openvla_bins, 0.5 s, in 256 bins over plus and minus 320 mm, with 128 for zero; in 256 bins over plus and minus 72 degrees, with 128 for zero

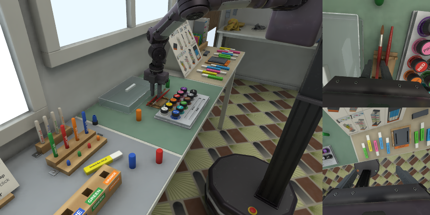R 390 -518 1204, -4 85 52, 55 -42 72, 110. L -27 -65 1067, -4 85 52, 89 27 -37, 24. Base. Camera 529, 4 -85 -52

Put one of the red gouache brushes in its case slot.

128 128 128 128 128 128 255 128 114 120 128 128 128 56 128 128 128
